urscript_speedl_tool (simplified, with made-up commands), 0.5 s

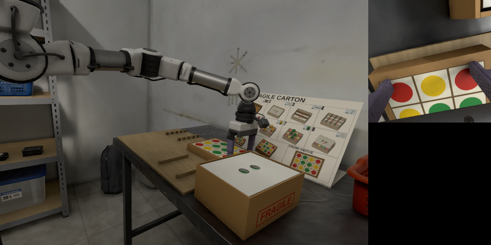R 222 249 642, 0 100 0, -79 0 -61, 110. Base. Camera 302, 1 22 98, 100 -6 0

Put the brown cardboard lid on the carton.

speedl(in_tool([-0.033, 0.002, 0.000, 0.00, 0.00, -0.17]), a=5)
rq_move(0)
set_base([0.000, 0.000, 0.000])
